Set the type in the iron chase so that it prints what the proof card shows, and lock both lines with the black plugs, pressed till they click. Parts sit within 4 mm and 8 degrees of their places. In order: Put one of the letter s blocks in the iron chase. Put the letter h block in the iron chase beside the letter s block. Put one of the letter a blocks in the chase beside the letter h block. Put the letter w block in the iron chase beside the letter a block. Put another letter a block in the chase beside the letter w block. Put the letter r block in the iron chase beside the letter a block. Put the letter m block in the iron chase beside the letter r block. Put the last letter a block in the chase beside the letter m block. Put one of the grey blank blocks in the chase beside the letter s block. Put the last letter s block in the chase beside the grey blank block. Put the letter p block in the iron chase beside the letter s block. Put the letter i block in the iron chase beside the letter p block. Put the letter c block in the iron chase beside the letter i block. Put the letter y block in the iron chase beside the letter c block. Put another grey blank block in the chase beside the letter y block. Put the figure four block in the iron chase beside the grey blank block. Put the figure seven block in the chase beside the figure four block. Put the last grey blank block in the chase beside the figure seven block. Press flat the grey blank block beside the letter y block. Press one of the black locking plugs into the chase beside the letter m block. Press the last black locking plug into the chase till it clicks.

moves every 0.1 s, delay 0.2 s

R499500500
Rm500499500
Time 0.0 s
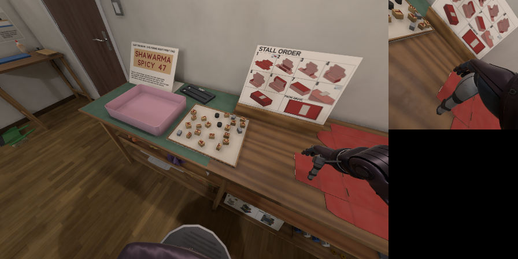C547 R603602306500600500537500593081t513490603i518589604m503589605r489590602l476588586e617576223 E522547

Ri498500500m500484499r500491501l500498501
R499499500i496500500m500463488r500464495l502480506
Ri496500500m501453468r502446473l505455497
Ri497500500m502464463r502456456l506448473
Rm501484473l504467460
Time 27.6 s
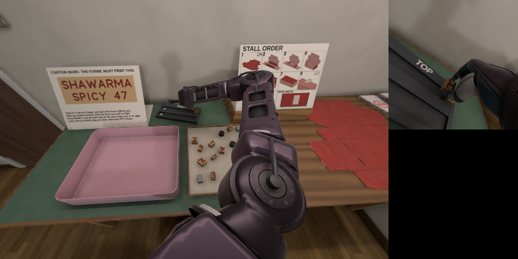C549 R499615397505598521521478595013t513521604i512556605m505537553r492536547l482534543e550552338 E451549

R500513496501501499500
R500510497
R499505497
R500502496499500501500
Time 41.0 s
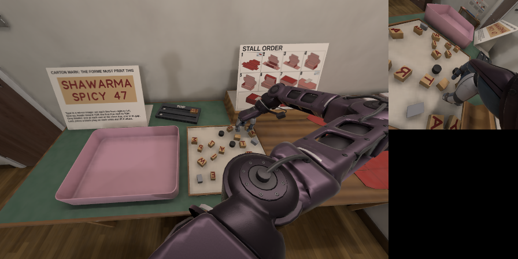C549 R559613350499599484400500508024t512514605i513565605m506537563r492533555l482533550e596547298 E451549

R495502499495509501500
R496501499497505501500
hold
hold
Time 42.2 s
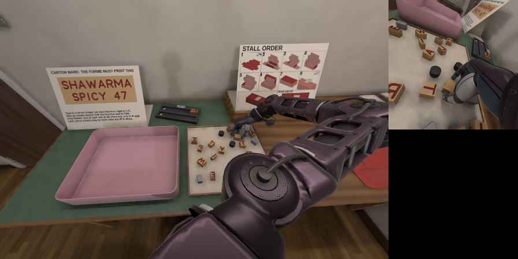C549 R556623349492596473404500529024t512514605i513565605m506537563r492533555l482533550e595550300 E451549

hold
Rt500506500i500495500
hold
Rt500506500
Rt500505500i500495500
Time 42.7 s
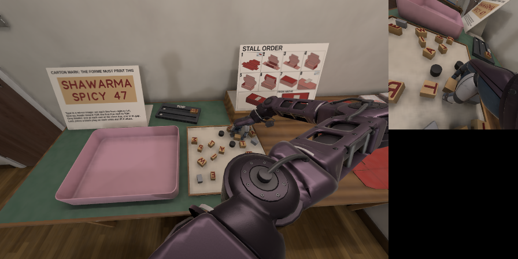C549 R556624349492596474404500529023t512515605i513564605m506537563r492533555l482533550e595550300 E451549

Rt500505500
Rt500501500i500498500
R499492500t501507498i501494499m500500499r500501499
R499478500t501514496i501488497m500500497r500500498l501500498
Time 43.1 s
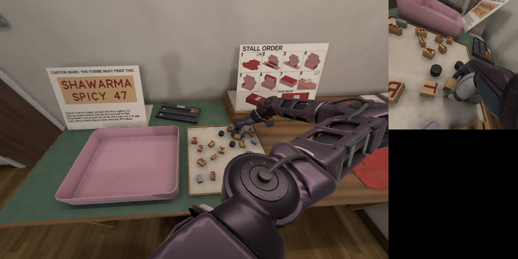C549 R556624349492596474404500529015t512521605i513559606m506537563r492533555l482533550e595550300 E451549

R498470500500501500500t502519494i502482495r500500497
R496473501i502482494m500500497
R488482504500504500500i503481494m500500497r500500498l500500498
R477490509500508500500r500500498
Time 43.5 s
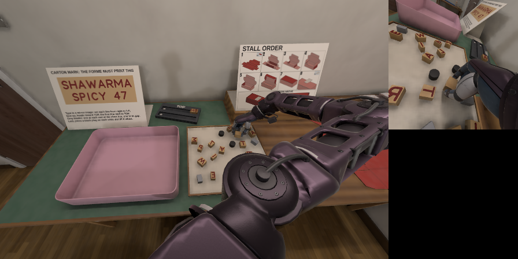C549 R556616349492596474405500530012t513523604i512558605m506537560r492533553l482533548e596547297 E451549

R464495513500513500500t501518494m500500497r500500498l500500498
R452499517500517500500
R444501519500519500500m500500498r500500498l500501498
R443502520500520500500m500500498r500500498
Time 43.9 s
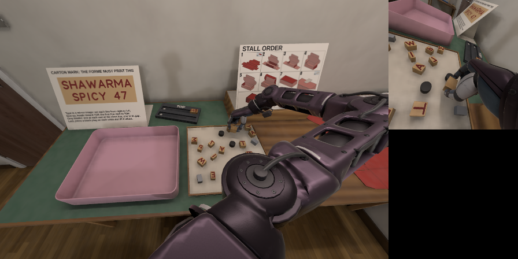C549 R548612353489596475408500539012t513523604i513558605m506537557r492533551l482533546e595545299 E451549

R449504518500518500500
R458507515501515501500t502518495m500500498r500501498l500501498
R470508511501511501500
R482506506501507500500
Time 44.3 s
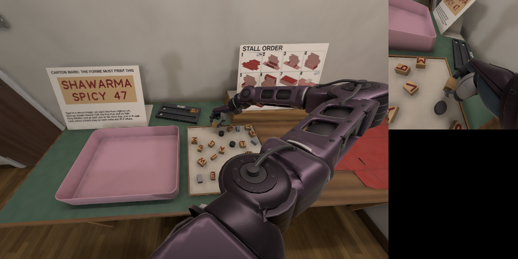C549 R527613360484596477421501561012t512523604i513558605m506537555r492533549l482534544e589543309 E451549

R490504503
Rm500501499r500501500
R498500500500501500500
hold
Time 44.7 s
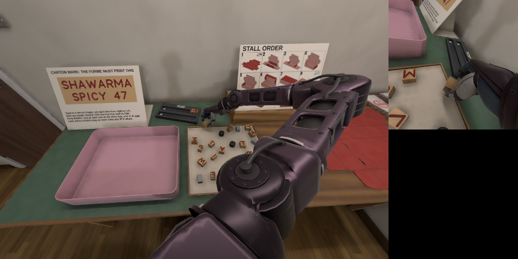C549 R519615363481596480428500569012t512523604i513558605m506537553r492534548l482535543e585543314 E451549

hold
R500511499r499501499
R501522498
R500523499
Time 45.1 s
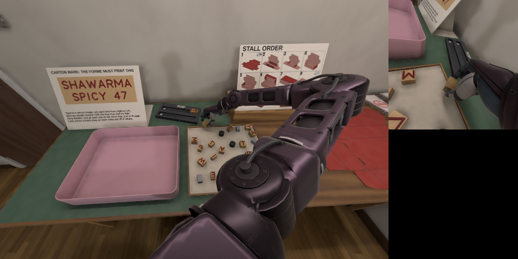C549 R518616364481596480429500570012t512523605i513558605m506538552r492535548l482535543e585543315 E451549

R499516500
R498508499
R499503499
hold
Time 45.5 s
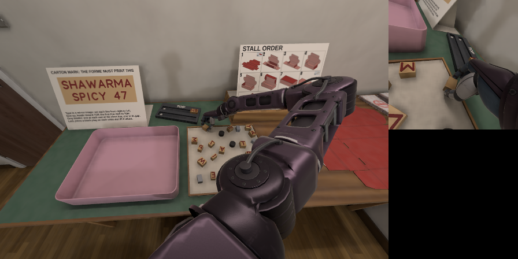C549 R519623363481596480429500570013t513523605i513558605m506538552r491536547l482535543e583545317 E451549

hold
Rt501509498i501491498
Rt499500500i500500501
R499500499t500498500i500502500
Rt500496500i500504500
R499499499t500490499i500509499m500499502r500500501l500500501
R499496500t500490500i500511500m500499506r501497503l500498504
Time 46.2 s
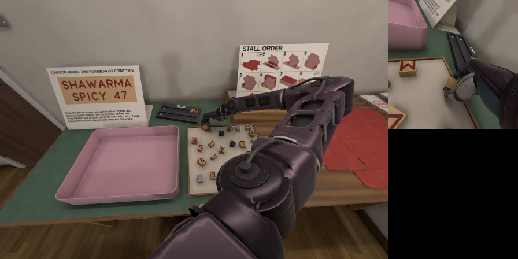C549 R519624363481596480429500570016t512520605i513559605m506538552r491536547l482535543e583546317 E451549

R500485500t500494500i499511500m500499507r500498505l500499503
R500474500i499510500m500499506r500499503l501499505
R500471499499500501500t500501500i499500500m499500504r500500502
R500476499498500503500i500496500m499500503r500501503l501499503
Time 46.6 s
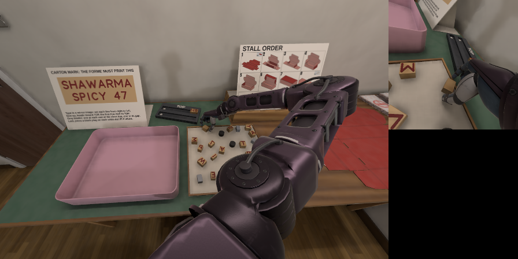C549 R519620363481596480429500570029t512511605i513570605m506537558r492533551l481534546e584545316 E451549

R500486500494500506500l500499502
R500495501490500509500m500500501r500501503l500500501
R500502502488500512500r500500502l500500501
R500505502488500512500i500499500
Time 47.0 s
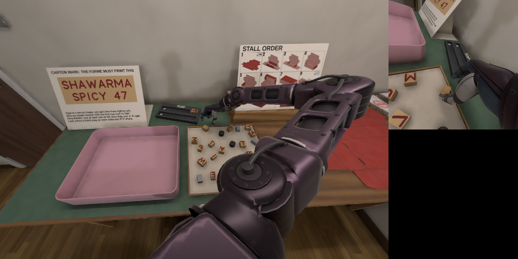C549 R519612363476594475429500570027t512512605i512567605m505537562r492534554l482533549e586543313 E451549

R499505502491500509500
R499503501495500505500
R499501500498500502500
R499500499499500501500
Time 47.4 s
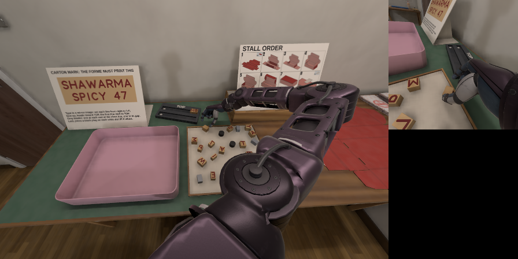C549 R519614364463585462429500570026t512512605i512566605m505537562r492534555l482533550e585548315 E451549

R499500499
hold
hold
R499513499
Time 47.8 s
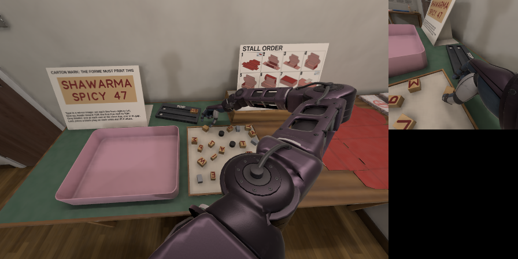C549 R519614364462584461429500570026t512512605i512566605m505537562r492534555l482533550e585549315 E451549

R499525499500499499500
R499526500
R499518500
R500508499
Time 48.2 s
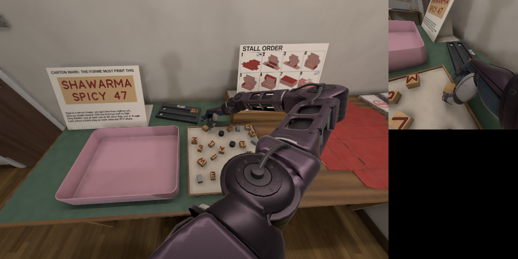C549 R519620364463584461428501569026t512512605i512566605m505537562r492534555l482533550e583550317 E451549

R499502498
hold
R499501499
hold
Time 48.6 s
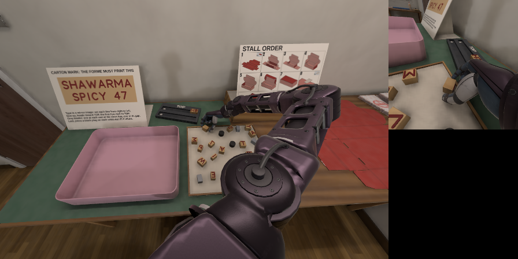C549 R519623364462584461428500569027t512512605i513567605m505537562r492534555l482533550e582551319 E451549

Rt500505500i500495500
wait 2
Rt500504500i500495500
Rt500504500
Rt500504500i500495500
Rt500504500i500495500
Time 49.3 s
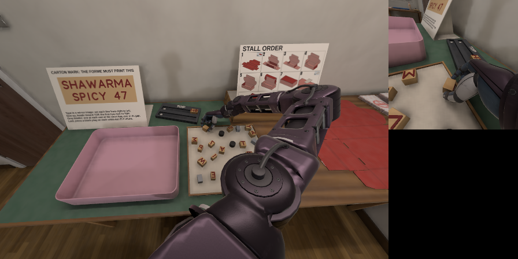C549 R519623364462584461428500570020t512518605i513564605m505537562r492534555l482533550e582552319 E451549

Rt500505500i500495500
Rt500502500i500494500
Rt500499500i500494500
Rt500503499i500496499
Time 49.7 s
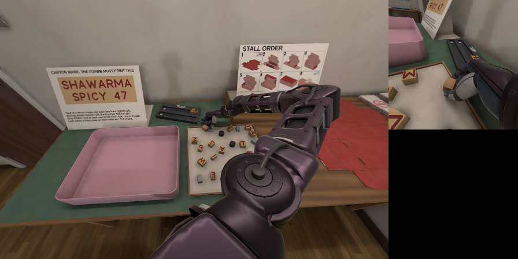C549 R519624364463584461428500569014t513522605i513561606m505537562r492534555l482533550e582551319 E451549

Rt501512497i501491498m500500499r500500499l500500499
Rt502519494i502486495m500500497r500500497l501500498
Rt502520494i502483495
R499491499m500500497l501500498
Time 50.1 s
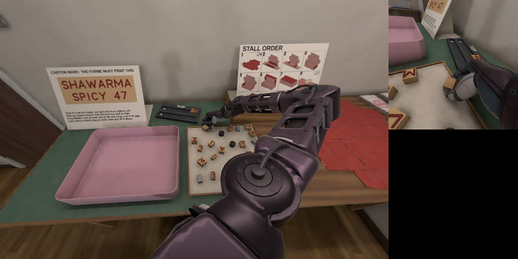C549 R519624364463584461428501569012t513523604i513559605m505537561r492534554l482533549e582551319 E451549

R499477499m500500497r500500498l501500498
R499470499501500500500i502482495r500500498
R499473498501499499500m500500497r500500498l500500498
R498481498504498496500
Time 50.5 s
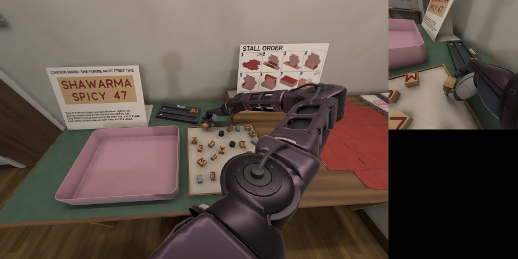C549 R519618364463584461428500569011t513524604i513559605m505537558r492534552l483533547e583550317 E451549

R497489498507497493500t501517494m500500498r500500498l500500498
R496494498512495489500m500500498r500500498
R494497497517493485500
R493498496522492482500
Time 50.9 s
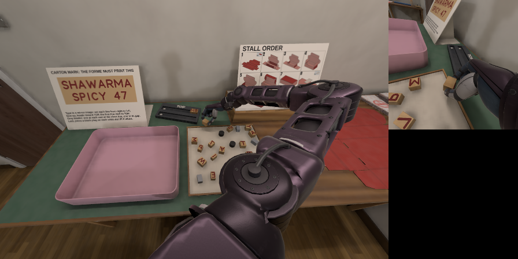C549 R519612363470589466426500567011t513524604i512559605m505537555r492534550l482533545e585547315 E451549

R493499495525491481500m500501499r500501499l500501499
R493499495526490480500e497489501
R492500495527490481500e500497500
R492500495528490482500
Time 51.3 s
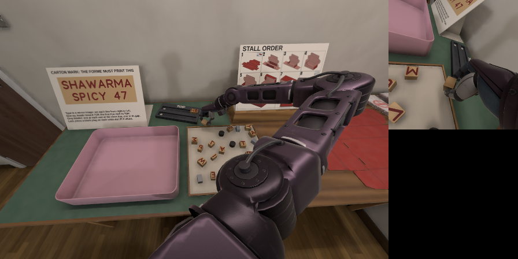C549 R517612363499600497418501557012t513524604i512559605m505538553r492534548l482534544e585540314 E451549

R493500495529490483500t501517495r499501499l500501499
R494501496529491485500
R494502497527492487500
R495505497523493489500
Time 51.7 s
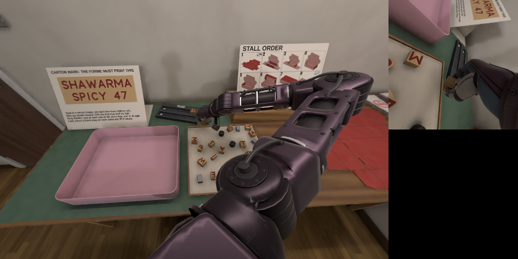C549 R516612362517594531412501547012t513524604i512559605m505538553r492535548l482534543e585542315 E451549

R496508497519494491500
R497508497514495494500
R498506498509497496500
R498504499505498498500
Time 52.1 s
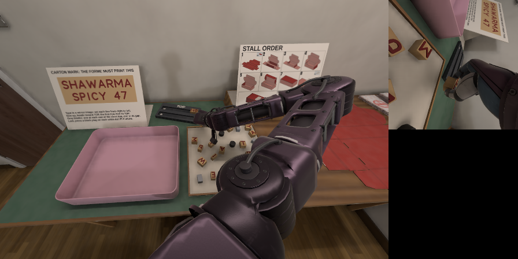C549 R514614362525576560408500538012t512524604i512559605m505538553r491535547l482535543e582546318 E451549

R499502499
hold
hold
hold
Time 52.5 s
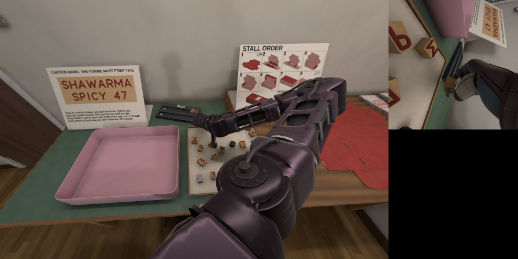C549 R514615362525573564407500537012t512524604i512559605m505538553r491535547l482535543e582547319 E451549

hold
R500500499
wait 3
R501510501
R502520502
R502522501
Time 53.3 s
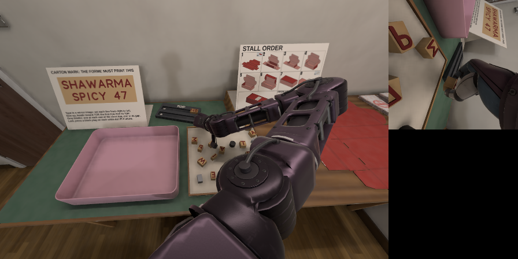C549 R514615362525573564407500537012t512524604i512559605m505538553r491535547l482535543e582547319 E451549

R500516500
R500508499
hold
hold
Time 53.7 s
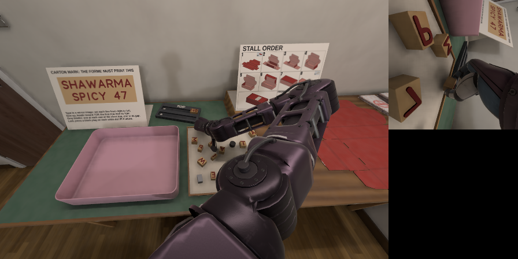C549 R515623362525573564407500537012t512524604i512559605m505538553r491535547l482535543e579549321 E451549

hold
R499499500t500513496i502486496
Rt500505499i501495499
Rt500499500i500501500
R499499500t500497500i500503500
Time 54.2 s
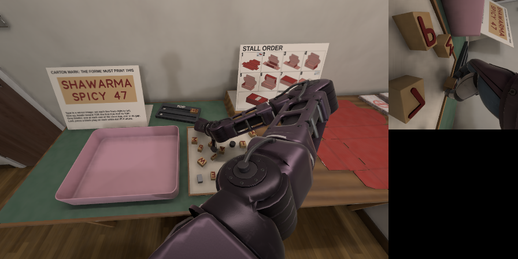C549 R515623362525573564407500537012t512523604i512559605m505538553r491535547l482535543e579549321 E451549

R499498500t501495500i500505500
R499496500t500489500i500509500m500499504r500500503l500500502
R499486499t500491500i500505500m500499506r500499503l500499503
R499476498499500500500t500494500i500502500m500499506r500499506l501498505
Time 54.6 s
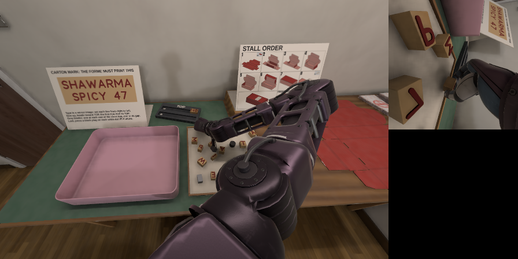C549 R515622362525573564407500537018t512519604i512563605m505538553r491535547l482535543e580549321 E451549

R499474499498500500500m500500505l500499503
R499479500497500501500m500500504l500500503
R499487501493500503500r500500502l500500501
R499492501487500505500l500500501
